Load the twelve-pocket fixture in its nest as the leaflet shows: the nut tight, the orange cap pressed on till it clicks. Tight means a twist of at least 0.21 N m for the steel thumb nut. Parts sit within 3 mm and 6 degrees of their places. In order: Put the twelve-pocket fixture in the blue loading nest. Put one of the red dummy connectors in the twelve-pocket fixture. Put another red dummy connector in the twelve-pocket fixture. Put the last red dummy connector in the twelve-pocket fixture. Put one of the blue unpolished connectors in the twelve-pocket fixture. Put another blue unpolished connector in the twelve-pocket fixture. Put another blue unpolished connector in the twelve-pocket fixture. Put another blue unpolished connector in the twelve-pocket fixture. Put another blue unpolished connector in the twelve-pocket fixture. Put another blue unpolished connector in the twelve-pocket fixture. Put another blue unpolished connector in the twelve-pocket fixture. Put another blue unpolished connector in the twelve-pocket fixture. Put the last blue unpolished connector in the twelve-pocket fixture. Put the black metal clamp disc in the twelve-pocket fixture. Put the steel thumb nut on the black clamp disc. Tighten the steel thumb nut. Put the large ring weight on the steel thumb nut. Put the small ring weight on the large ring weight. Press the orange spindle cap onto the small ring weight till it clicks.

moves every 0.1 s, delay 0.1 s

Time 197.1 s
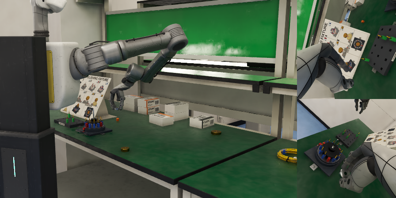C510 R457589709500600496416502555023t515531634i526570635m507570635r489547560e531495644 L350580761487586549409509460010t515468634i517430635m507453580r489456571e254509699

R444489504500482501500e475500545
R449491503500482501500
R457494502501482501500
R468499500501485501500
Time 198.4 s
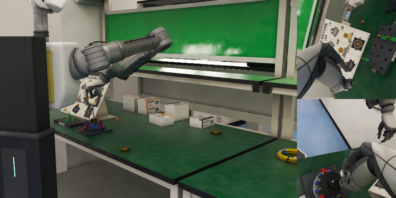C510 R423585711501600496401501515023t515531634i526570635m507570635r489547560e515498672 L349580761487586548409509460010t515468634i517430635m507453580r489456571e254509698

hold
hold
R501500497
R502501496
R502502496
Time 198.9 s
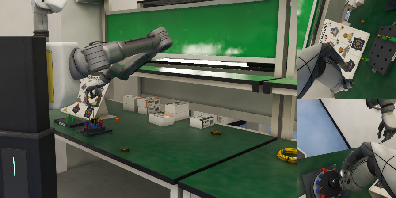C510 R423586710501600496401501515023t515531634i526570635m507570635r489547560e516498672 L349580761487586548409509460010t515468634i517430635m507453580r489456571e254509698

R501503498
R501504499
R501504499
R501503499
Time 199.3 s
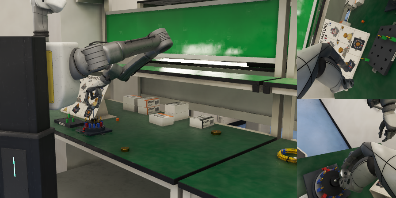C510 R423587710501600496401501515023t515531634i526570635m507570635r489547560e516499672 L349580760487586549409509460010t515468634i517430635m507453580r489456571e254509698

R500503499
R500505498
R501505498
R501504498
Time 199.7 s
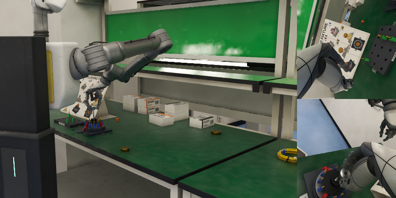C510 R423589710501600496401501515023t515531634i526570635m507570635r489547560e516500672 L349580760487586549409509460010t515468634i517430635m507453580r489456571e254509698

hold
R501500498
hold
R501501498
R501507498
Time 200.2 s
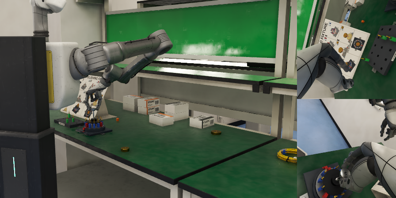C510 R423590710501600496401501515023t515531634i526570635m507571635r489547560e516501672 L349580761487586548409509460010t515468634i517430635m507453580r489456571e254509698

R501514499
R501516499
R501513498
R501509498
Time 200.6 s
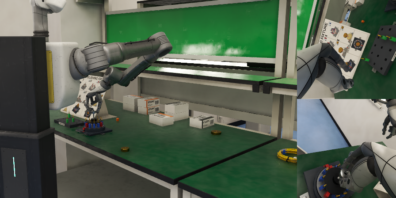C510 R423595710501600496401501515023t515531634i526570635m507571635r489547560e515504673 L349580761487586548409509460010t515468634i517430635m507453580r489456571e254509698

R501507498
R501506498
R501505498
R501504498
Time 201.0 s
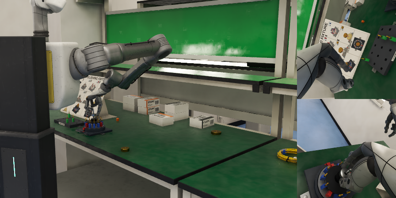C510 R423598710501600496401501515023t515531634i526570635m507571635r489547560e515507674 L349580761487586549409509460010t515468634i517430635m507453580r489456571e254509698

R501504498
hold
hold
hold
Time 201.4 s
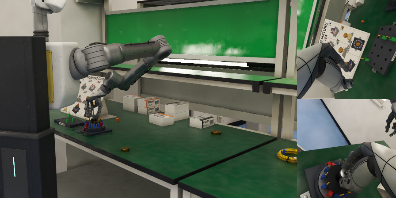C510 R423600710501600496401501515023t515532634i526570635m507571635r489547560e515508675 L349580760487586548409509460010t515468634i517430635m507453580r489456571e254509698

hold
R501500497500516499500
R499500497500532499500
R497498496500538501500e441425529
